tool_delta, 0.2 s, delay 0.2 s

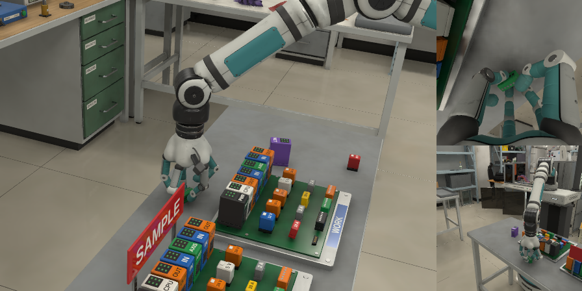R -18 680 1084, 0 100 0, -78 0 62, 19, tips 0 -15 147, 26 -9 109, 10 15 148, -11 16 148, -25 -8 108. Base. Camera 685, 4 46 89, 100 -8 0

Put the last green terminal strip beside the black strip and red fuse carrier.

R501498468500500500485t500504498i500500500m499497498r504494497l500500501
